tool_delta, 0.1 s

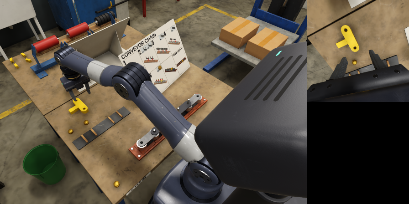R -341 741 664, 0 100 1, 81 0 59, 62. Base. Camera 858, 0 77 64, 100 0 0

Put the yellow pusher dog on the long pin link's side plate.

R505490516501499489500 B500500500
